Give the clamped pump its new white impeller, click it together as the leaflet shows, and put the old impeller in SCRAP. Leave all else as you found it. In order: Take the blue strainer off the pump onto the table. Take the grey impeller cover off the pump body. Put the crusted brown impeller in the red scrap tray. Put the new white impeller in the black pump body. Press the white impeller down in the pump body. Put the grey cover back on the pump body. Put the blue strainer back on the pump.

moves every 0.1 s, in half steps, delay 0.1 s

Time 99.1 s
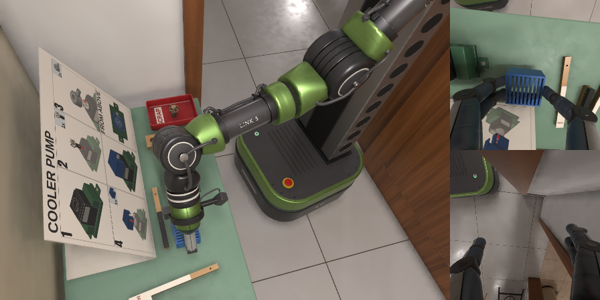C559 R469727491500600500411500454126t500425646i512574647m488574647e533641497 L493692316500600500526500403051t500534644i512465647m488465646e564625375

L499440538
L499444549
L497452554
L498460559
L496468563
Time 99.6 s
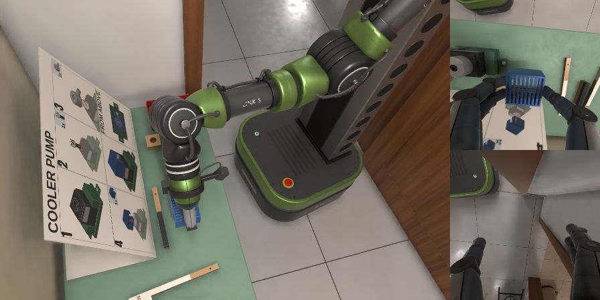C559 R469727491500600500411500454126t500425646i512574647m488574647e533641497 L492680327500600500526500403051t500534644i512465647m488465646e566628380

L494472568
L493478572
L492482574
L495488573
L496494569
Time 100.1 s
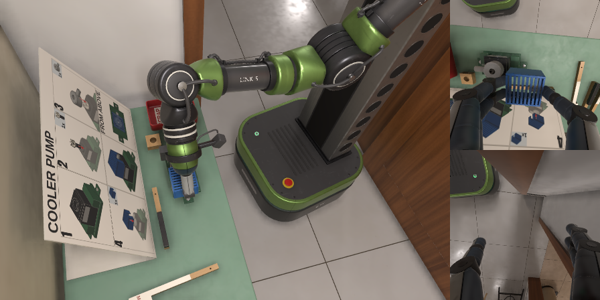C559 R468727491500600500411500454126t500425646i512574647m488574647e533641497 L490676341500600500526500403051t500534644i512465647m488465646e567631387

L497498565
L495502560
L495506554
L496510545
L498506529
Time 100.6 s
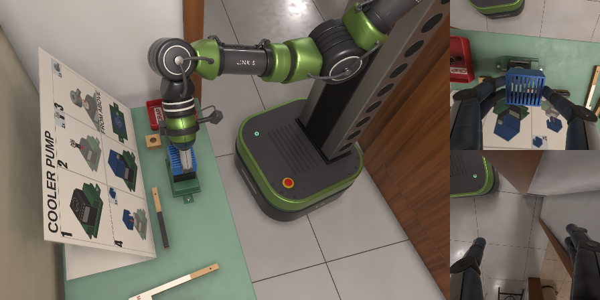C559 R468727491500600500411500454126t500425646i512574647m488574647e533641497 L489677354500600500526500403051t500534644i512465647m488465646e568632392

hold
L503500503
hold
hold
hold
L502498501
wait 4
L500502500500498500500
L500508500
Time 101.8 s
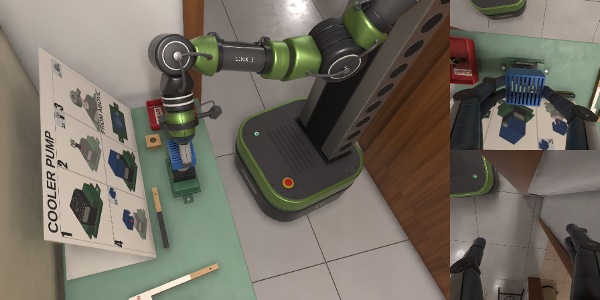C559 R468727491500600500411500454126t500425646i512574647m488574647e533641497 L489678356500600500526500403051t500534644i512465647m488465646e568632393

L500512500
L502516501497498501500
L502516501
L502518501
L502516501500500500500
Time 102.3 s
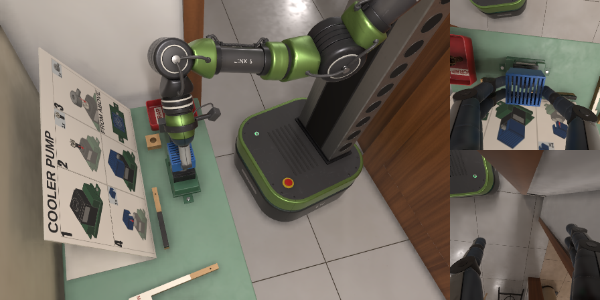C559 R468727491500600500411500454126t500425646i512574647m488574647e533641497 L488681356500600499527499404051t500534644i512465647m488465646e568632393

L502516501
L503514499
L503512499
hold
hold
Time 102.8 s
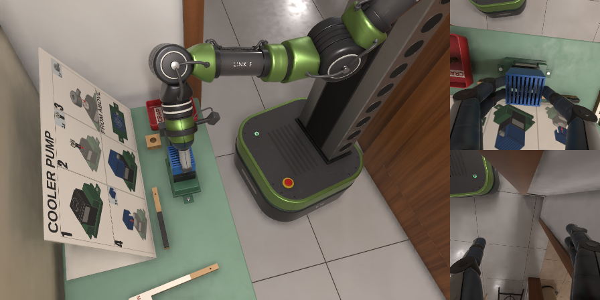C559 R468727491500600500411500454126t500425646i512574647m488574647e533641497 L488684356500600499527499404051t500534644i512465647m488465646e568632393

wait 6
L503502499
L503504499
L504506500
L504506501
L504506501
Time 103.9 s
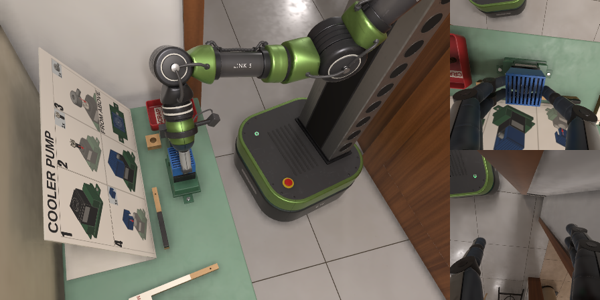C559 R468727491500600500411500454126t500425646i512574647m488574647e533641497 L488685355500600499527499404051t500534644i512465647m488465646e568633393

L502506501
hold
L503504499
L503504499
L503506499
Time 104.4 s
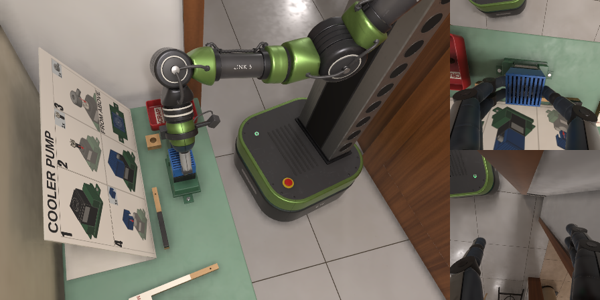C559 R468727491500600500411500454126t500425646i512574647m488574647e533641497 L488687356500600499527499404051t500534644i512465647m488465646e568633393

hold
hold
hold
L502502501
L502504501
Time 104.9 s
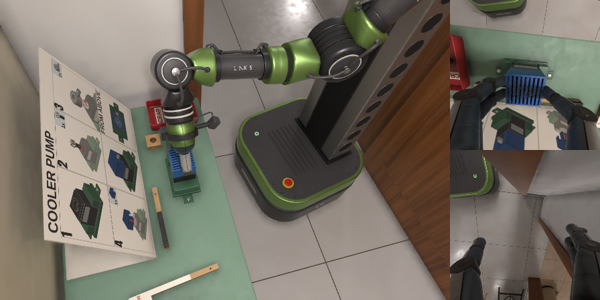C559 R469727491500600500411500454126t500425646i512574647m488574647e533641497 L488687355500600500527500404051t500534644i512465646m488465646e568633393

hold
L504506501
L504508501
L503510503
L503512503
hold
L504512501
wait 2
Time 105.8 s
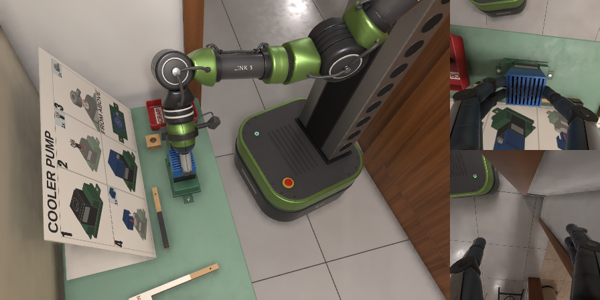C559 R469727491500600500411500454126t500425646i512574647m488574647e533641497 L488688356500600499527500404051t500534644i512465646m488465646e568632393

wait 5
L504510501
L504508501
L503506503
L501504503
hold
hold
Lt500476494i500519496m500519496
L501502503t500483497i500514497m500513497
Lt500488499i500510499m500510499
Lt500491499i500508499m500507499
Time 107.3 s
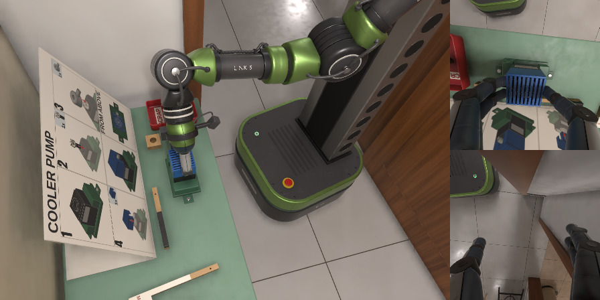C559 R469727491500600500411500454126t500425646i512574647m488574647e533641497 L488687356500600499527499404052t500535645i512466646m488466646e568632393

L502500501t500492500i500506500m500505500
Lt500493500i500504500m500504500
L502498501t500494500i500503500m500503500
L502498501t500495500m500503500
L502498501m500502500
L503496499t500496500i500503500
Li500502500
hold
Lt500497499
hold
Lm500502499
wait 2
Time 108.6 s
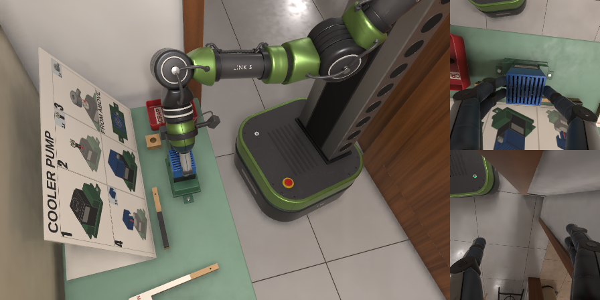C559 R468727491500600500411500454126t500425646i512574647m488574647e533641497 L488687356500600499527499404055t500536646i512464647m488464647e568633393

Lm500502500
hold
hold
L502496501
L502494501
L502492501
L502492501
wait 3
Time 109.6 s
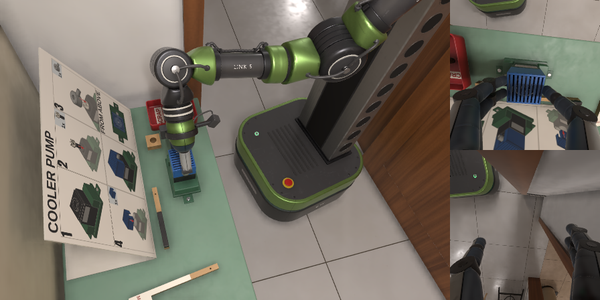C559 R468727491500600500411500454126t500425646i512574647m488574647e533641497 L488686356500600499527499404056t500537646i512464647m488464647e568633393

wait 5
Lt500498500i500501500m500501500
Lt500499500i500501500m500501500
Lt500501500i500499500m500499500
Lt500503500i500497500m500497500
Lt500504500i500495500m500495500
Lt500508500i500492500m500492500
Lt500512500i500488500m500488500
hold
hold
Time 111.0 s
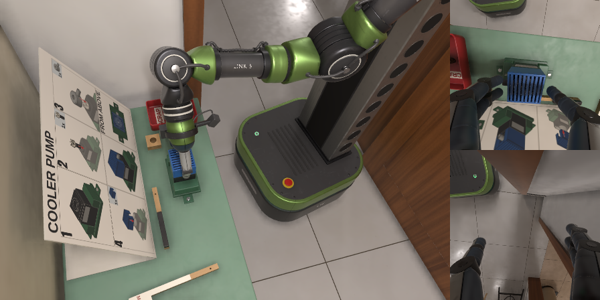C559 R468727491500600500411500454126t500425646i512574647m488574647e533641497 L488686356500600499527499404079t500549646i512452647m488452647e568633393

hold
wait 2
L504482501t500504500i500496500m500496500
L504466501t500505500i500495500m500495500
L504452501t500508500i500493500m500493500
L503448499t500504500m500496500
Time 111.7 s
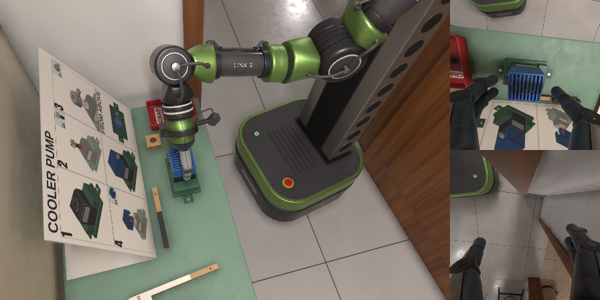C559 R468727491500600500411500454126t500425646i512574647m488574647e533641497 L488682356500600499527499404092t500555646i512446647m488446647e568633393

L505448498t500507500i500493500m500493500
L507448494
L515448488t500508500i500492500m500492500
L521448482t500505500i500495500m500495500
L532450476t500507500i500493500m500493500
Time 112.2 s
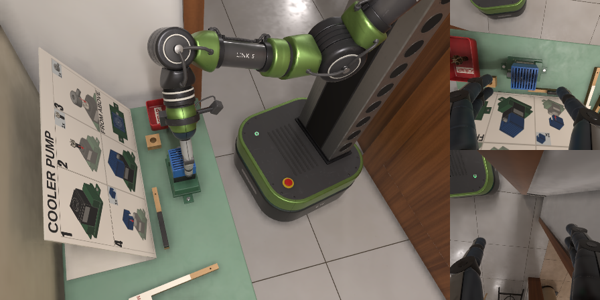C559 R468727491500600500411500454126t500425646i512574647m488574647e533641497 L490672355500600499527499404109t500564646i512437647m488437647e568632393

L541452470
L549456465t500506500i500494500m500494500
L552460462t500505500m500495500
L556466459t500504500i500496500m500496500
L555472461t500503500i500497500m500497500
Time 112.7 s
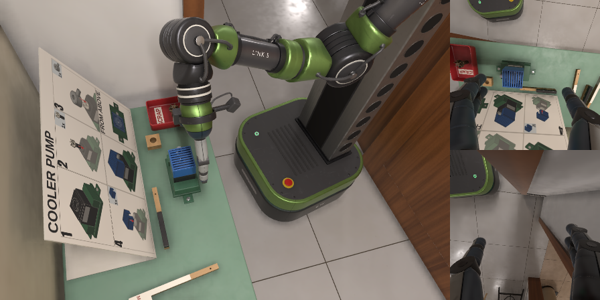C559 R468727491500600500411500454126t500425646i512574647m488574647e533641497 L499662348500600499527499404126t500573646i512429647m488428647e573635390

L552476462
L547482466
L532486476
hold
hold
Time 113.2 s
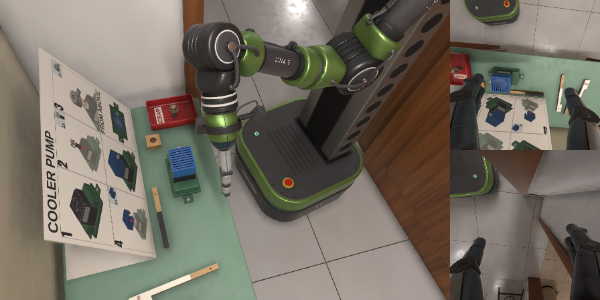C559 R469727491500600500411500454126t500425646i512574647m488574647e533641497 L508658341500600499527499404126t500575646i512426647m488426647e577637388

hold
hold
hold
hold
hold
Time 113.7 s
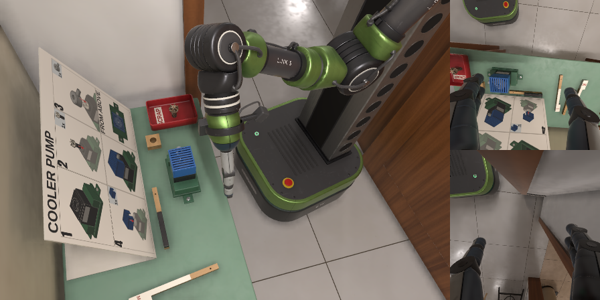C559 R468727491500600500411500454126t500425646i512574647m488574647e533641497 L508658341500600499527499404126t500575646i512426647m488426647e577637388

hold
hold
hold
hold
hold
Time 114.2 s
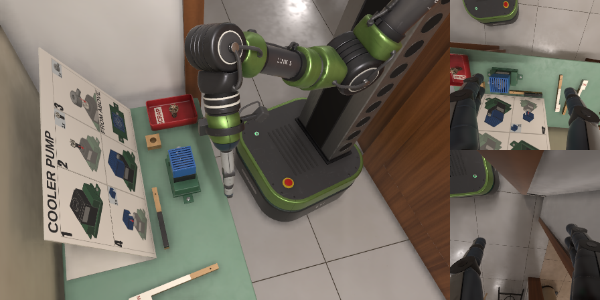C559 R468727491500600500411500454126t500425646i512574647m488574647e533641497 L508658341500600499527499404126t500575646i512426647m488426647e577637388

done
